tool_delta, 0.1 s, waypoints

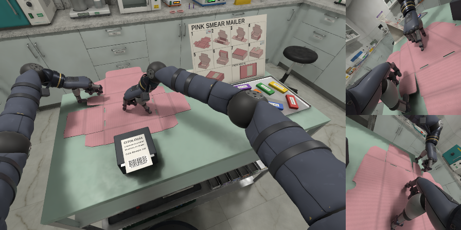R -160 498 466, -1 100 1, -99 -1 16, 71, tips 14 -13 123, 14 103 125, 6 43 72, -9 40 64, -21 39 58. L -366 491 532, 18 98 10, -87 20 -44, 33, tips 14 -13 108, 16 -78 107, 6 -44 74, -10 -40 66, -22 -39 60. Base. Head 0 49. Camera 1380, 0 75 66, 100 0 0

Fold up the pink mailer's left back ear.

R499498518501501500485t501511503i501493502m500500499r500500499l500500499 L496486491500500499496t503497498i500500500m500500501r501500500l500500501 B500500500 E500499
